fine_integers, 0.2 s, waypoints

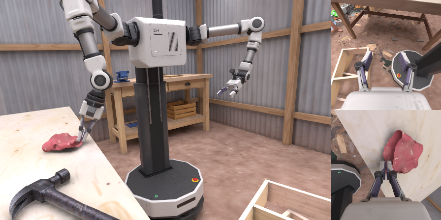R 406 -539 801, -10 -42 -90, -19 -88 43, 2. L 340 253 852, 15 -89 -43, -99 -17 0, 70. Camera 1146 -615 1035, -84 49 -22, 51 86 -6
40627,-53887,80052,26841,-2902,-705,161,33982,25316,85213,16782,-14132,10629,7006

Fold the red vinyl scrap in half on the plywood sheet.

40513,-54143,79926,28472,-3020,-389,0,33921,25266,85246,16790,-14137,10623,7006
